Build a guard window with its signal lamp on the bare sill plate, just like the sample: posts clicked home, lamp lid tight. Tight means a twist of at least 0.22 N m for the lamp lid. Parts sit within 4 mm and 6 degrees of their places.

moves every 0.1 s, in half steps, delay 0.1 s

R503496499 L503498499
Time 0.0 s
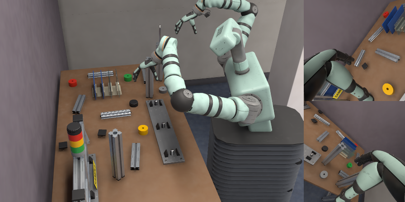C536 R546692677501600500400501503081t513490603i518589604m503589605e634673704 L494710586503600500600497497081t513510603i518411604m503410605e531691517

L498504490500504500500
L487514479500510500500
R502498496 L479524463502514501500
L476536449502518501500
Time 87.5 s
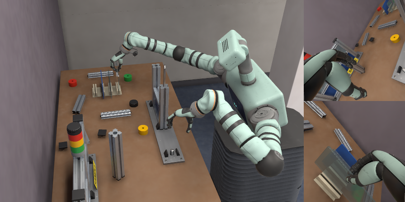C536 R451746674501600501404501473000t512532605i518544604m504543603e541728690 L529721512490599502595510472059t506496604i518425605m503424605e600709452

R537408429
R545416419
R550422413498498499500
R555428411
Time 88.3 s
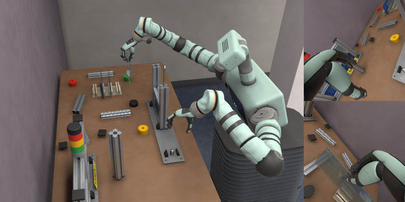C536 R474714640500600501404500472000t512532605i518544604m504543603e541712688 L529721512490599502595510472059t506496604i518425605m503424605e600709453

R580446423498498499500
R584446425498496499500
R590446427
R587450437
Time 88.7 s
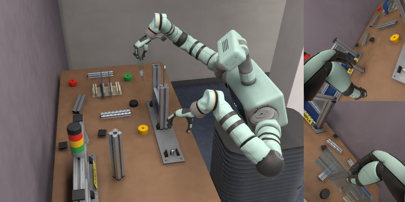C536 R492702624499600500404499470000t512532605i518544604m504543603e541701684 L529721512490599502595510472059t506496604i518425605m503424605e600709453

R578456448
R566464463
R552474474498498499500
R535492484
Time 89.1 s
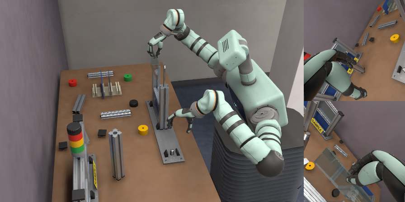C536 R508694613499600500405499470000t512532605i518544604m504543603e543692681 L529721512490599502595510472059t506496604i518425605m503424605e600709453

R518508493
hold
hold
hold
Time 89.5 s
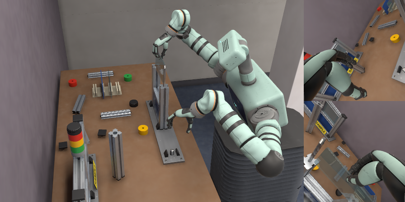C536 R511695612499600500405499470000t512532605i518544604m504543603e543692681 L529721512490599502595510472059t506496604i518425605m503424605e600709452

hold
R504498502
R503498499503500497500
R501496494511502494500
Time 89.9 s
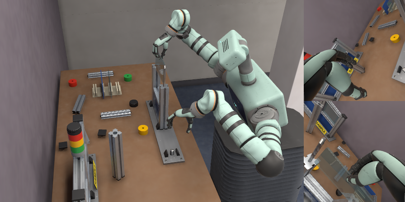C536 R511695612500600500405500469000t512532605i518544604m504543603e543692681 L529721512490599502595510472059t506496604i518425605m503424605e600709453

R501492492516504494500
R502492490516506494500
R502496494513504495500
R503502499
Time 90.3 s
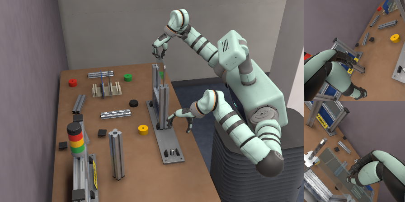C536 R511695610505599511404508473000t512532605i518544604m504543603e542686676 L529721512490599502595510472059t506496604i518425605m503424605e600709453

R502508501
R502510501
R502506501
R503502499498500499500
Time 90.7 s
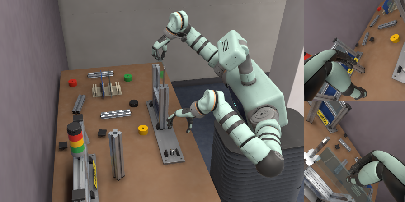C536 R511697610506599513404509473000t512532605i518544604m504543603e542687676 L529721512490599502595510472059t506496604i518425605m503424605e600709453

R503502499496500498500
R503504503496500500500
R501508507494500499500
R501510509492500499500
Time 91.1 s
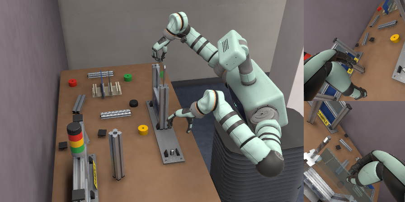C536 R511698610506599510404509473000t512532605i518544604m504543603e542689678 L529721512490599502595510472059t506496604i518425605m503424605e600709452

R501510509494500499500
R501514507
R503510503498500499500
hold
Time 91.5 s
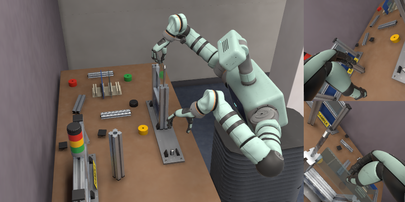C536 R510702611507600506404508473000t512532605i518544604m504543603e542692680 L529721512490599502595510472059t506496604i518425605m503424605e600709452

hold
hold
R502512501
R502536501
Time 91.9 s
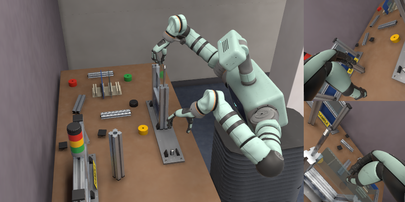C536 R510703612507600506404508473000t512532605i518544604m504543603e542693681 L529721512490599502595510472059t506496604i518425605m503424605e600709453

R502554501
R502564501
R502568501503500499500
R502564501
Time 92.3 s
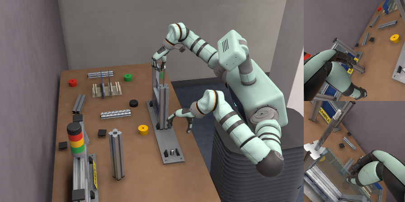C536 R510716612507600506404509473000t512532605i518544604m504543603e542699684 L529721512490599502595510472059t506496604i518425605m503424605e600709452

R503556499
R503542499
R502524501
R502508501
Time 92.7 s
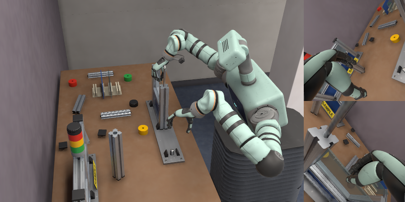C536 R510728611508599507404509473000t512532605i518544604m504543603e542704686 L529721512490599502595510472059t506496604i518425605m503424605e600709452

hold
hold
hold
Rt499495500i500504500m500504500
Rt500497499i499504500m501504500
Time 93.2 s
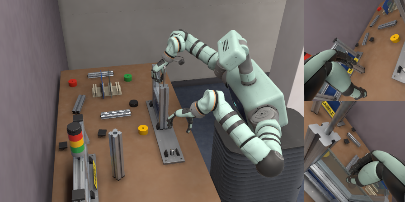C536 R510728611508599507404509473000t512531605i517544604m504543603e542704686 L529721512490599502595510472059t506496604i518425605m503424605e600709453

Rt501497499m501504500
Rt500496499i499504500m501504500
Rt498493500i500504500m499505501
Ri501505500m499506501
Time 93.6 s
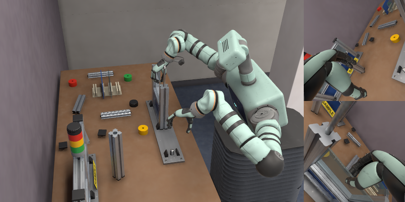C536 R510728611508599507404509473010t512526604i517549604m505549603e542704686 L529721512490599502595510472059t506496604i518425605m503424605e600709453

Ri501506501m499507502
Ri501506501m499506502
Rm499504501
hold
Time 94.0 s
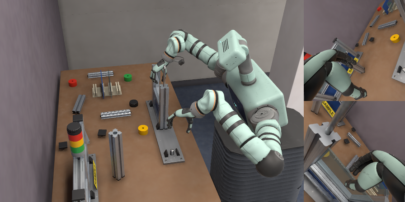C536 R510728611508599507404509473021t510522604i518556605m504556605e542704686 L529721512490599502595510472059t506496604i518425605m503424605e600709453

hold
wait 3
R504480502
R504460502
R502442501501496498500
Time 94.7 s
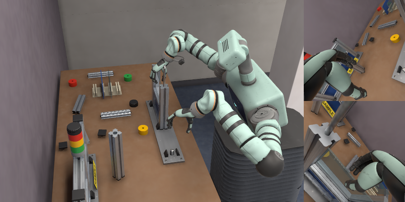C536 R510726612508599507404509473022t510522604i518557605m503556605e542702686 L529721512490599502595510472059t506496604i518425605m503424605e600709453

R501436498502488496500
R498442499502484496500
R491452505502482494500
R480468516502480494500
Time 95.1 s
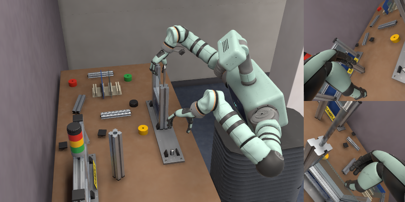C536 R510713611510599509407513464022t510522604i518557605m503556605e541698683 L529721512490599502595510472059t506496604i518425605m503424605e600709453

R471482527502478494500
R461490542505474493500
R455492550508470492500
R462490545505474493500
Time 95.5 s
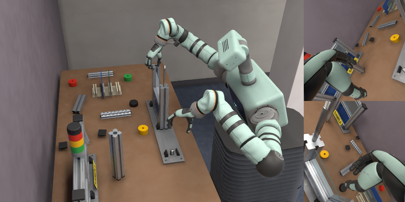C536 R502710619513598514417519448022t510522604i518557605m503556605e541701683 L529721512490599502595510472059t506496604i518425605m503424605e600709452

R471488533503480497500
R486492518503488499500
hold
hold
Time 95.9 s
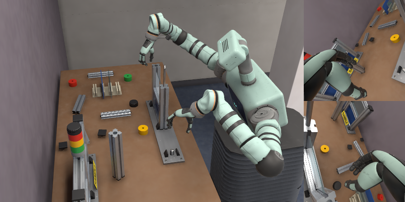C536 R496709625514597518425523438022t510522604i518557605m503556605e540702683 L529721512490599502595510472059t506496604i518425605m503424605e600709452

hold
B504495500
B511485500
L498498506500500500500 B518474500
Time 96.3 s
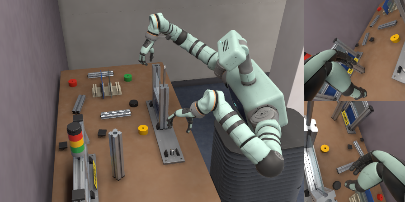C536 R496708625514597519425522438022t510522604i518557605m503556605e537702686 L528721513489599502595511472059t506496604i518425605m503424605e598709455

B525465500
B530458500
B533453500
B535451500
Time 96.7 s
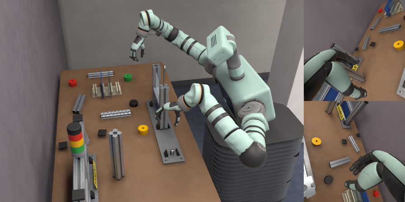C536 R480709640514597518425523438022t510522604i518557605m503556605e521702701 L512722528490599502595511472059t506496604i518425605m503424605e582709470

B535451499
B533453499
B530458500
B525466500
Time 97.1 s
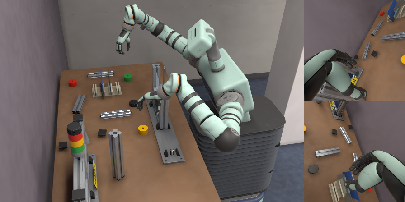C536 R461709658514597518425523438022t510522604i518557605m503556605e503702718 L494722546490599502595510472059t506496604i518425605m503424605e564709487

B519474500
B511484500
hold
hold
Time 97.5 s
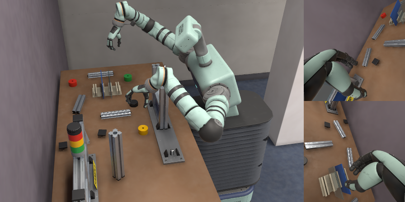C536 R452709667514597518425523438022t510522604i518557605m503556605e497702725 L485721555490599502595510472059t506496604i518425605m503424605e558709494

hold
hold
hold
hold
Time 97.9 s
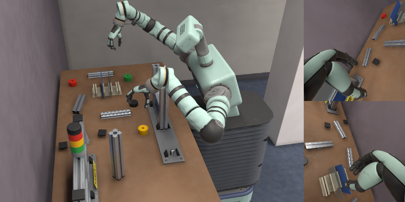C536 R454708666514597519425523438022t510522604i518557605m503556605e497702725 L486721554489599502595511472059t506496604i518425605m503424605e557709494

hold
hold
hold
hold
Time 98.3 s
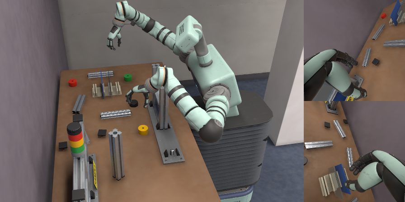C536 R453709666514597518425523438022t510522604i518557605m503556605e497702725 L485721554489599502595511472059t506496604i518425605m503424605e557709494

L482504507500494500500t507502501i500499500m500499500
L461512516499490497500
L439522520499486497500
L423528524499480497500
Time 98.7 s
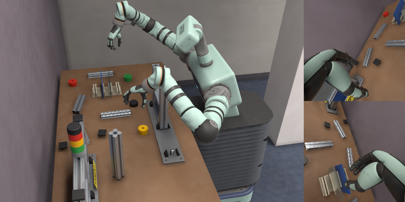C536 R453709666514597518425523438022t510522604i518557605m503556605e497702725 L479724556491600501597509477061t511498605i518424605m503424605e547712497

L411538530499476497500
L401546534499474497500
L396554536499472497500
L398558535501472498500
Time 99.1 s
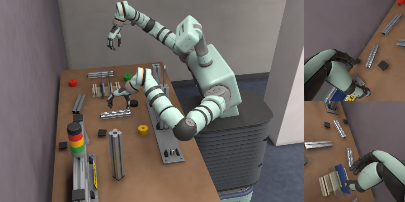C536 R453709666514597519425523438022t510522604i518557605m503556605e497702725 L458733562495600500600505495062t513498605i518424605m503424605e526717509

L402560532501472498500
L402564530501472498500
L402568530501472498500
L404570531501472498500
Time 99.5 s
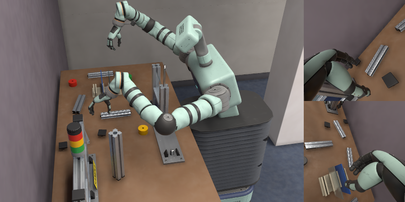C536 R453709666514597518425523438022t510522604i518557605m503556605e497702725 L436748569500600500599500516062t513498605i518424605m503424605e511724526

L417568528500474500500
L430562520500478500500
L444554513500480500500
L460546511499484502500
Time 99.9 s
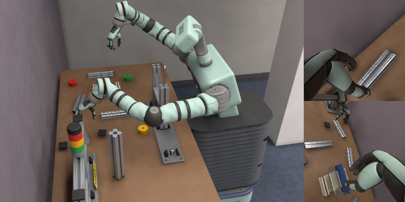C536 R453709666514597518425523438022t510522604i518557605m503556605e497702725 L418763574503600501594497533062t513498605i518424605m503424605e502728546

L478538506501490503500
L493528501
L501514498
hold
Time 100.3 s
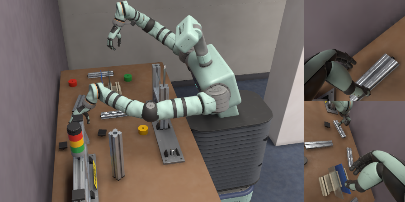C536 R453709666514597518425523438022t510522604i518557605m503556605e497702725 L414771576503600501592497539062t513498605i518424605m503424605e501731551

hold
hold
L504508500499492502500
L507518499499486502500
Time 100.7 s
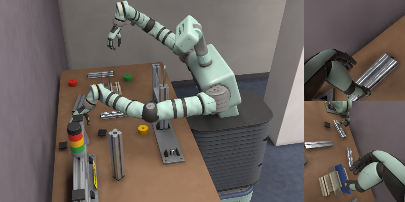C536 R453709666514597518425523438022t510522604i518557605m503556605e497702725 L414772576502600501591498541062t513498605i518424605m503424605e501732552

L505530498500488500500
L503538499
L504536500
L505530498
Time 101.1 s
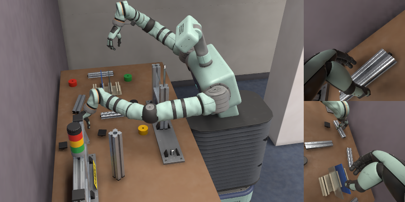C536 R453709666514597518425523438022t510522604i518557605m503556605e497702725 L414780576502600501589498546062t513498605i518424605m503424605e501735554

L504516500
L504502500
hold
hold
hold
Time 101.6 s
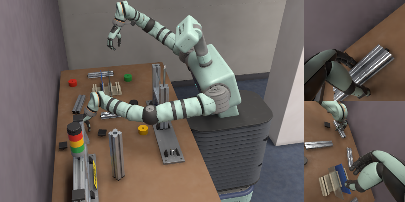C536 R453709666514597518425523438022t510522604i518557605m503556605e497702725 L414782576502600501589498546062t513498605i518424605m503424605e501737554

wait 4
Lt502488500i500513500m500512500
L505496498t503475500i501513502m500513502
Lt503474500i501512501m499513501
Lt502477499i500512501m500513500
Lt502475496i500514499m500514499
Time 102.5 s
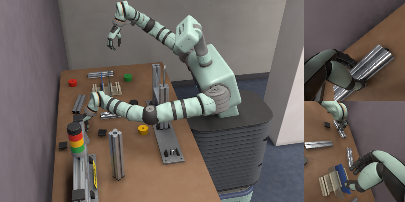C536 R453709666514597518425522438022t510522604i518557605m503556605e497702725 L414782576502600501589498546036t515482606i519434607m503433607e502737554

Lt502470492m500515498
Lt501469492
L504500500t500469492
Lt499469492
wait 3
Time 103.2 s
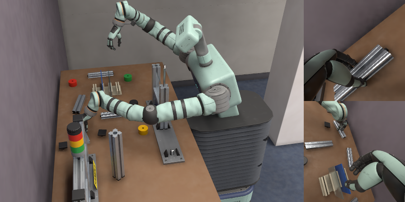C536 R453709666514597518425523438022t510522604i518557605m503556605e497702725 L414782576502600501589498546034t514481607i520435608m502434608e501737554

L503480497
L505458498
L509432499500502500500
L515414500500504500500
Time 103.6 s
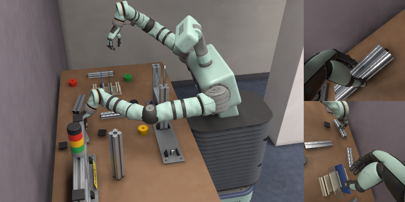C536 R453709666514597518425523438022t510522604i518557605m503556605e497702725 L414774576502600501589498546034t513481607i520434608m502433609e501733552

L528398501498506499500e500454478
L537386500498506499500e505448474
L546384500498506499500e507450473
L554382501498508499500e509448473
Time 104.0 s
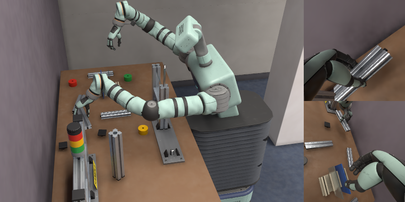C536 R453709666514597518425523438022t510522604i518557605m503556605e497702725 L421751577502600499591499542034t512481607i520434608m502433609e502723545

L561384504499508497500e513448475
L565384506499508497500e512442481
L569386507499508497500
L572388509499506497500
